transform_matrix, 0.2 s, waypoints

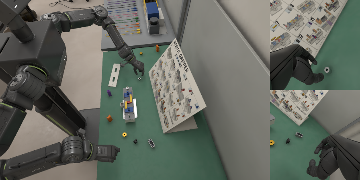R 359 -440 203, 0 0 -100, 100 1 0, 9, tips 15 24 91, 15 54 91, 5 37 62, -8 34 56, -18 33 50. L 534 114 56, 0 -1 -100, -92 40 0, 16, tips 13 -20 104, 12 -59 106, 5 -37 62, -8 -34 56, -18 -33 50. Base. Camera 501 -599 912, -1 56 -83, 99 -8 -7
right matrix: -0.010 1.000 0.001 0.359 1.000 0.010 0.001 -0.440 0.001 0.001 -1.000 0.203; gripper: 0.009; thumb: 0.015 0.024 0.091; index: 0.015 0.054 0.091; middle: 0.005 0.037 0.062; ring: -0.008 0.034 0.056; little: -0.018 0.033 0.050
left matrix: -0.403 -0.915 0.001 0.534 -0.915 0.403 -0.007 0.114 0.006 -0.003 -1.000 0.056; gripper: 0.016; thumb: 0.013 -0.020 0.104; index: 0.012 -0.059 0.106; middle: 0.005 -0.037 0.062; ring: -0.008 -0.034 0.056; little: -0.018 -0.033 0.050
base: 0.000 0.000 0.000

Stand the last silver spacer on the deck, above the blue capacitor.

right matrix: -0.009 1.000 0.013 0.359 1.000 0.009 -0.002 -0.440 -0.002 0.013 -1.000 0.203; gripper: 0.010; middle: 0.005 0.036 0.062; little: -0.018 0.033 0.049
left matrix: -0.404 -0.915 0.001 0.530 -0.915 0.404 -0.007 0.104 0.006 -0.003 -1.000 0.033; index: 0.013 -0.059 0.106; middle: 0.005 -0.037 0.061; ring: -0.008 -0.034 0.055
base: 0.001 0.000 0.000
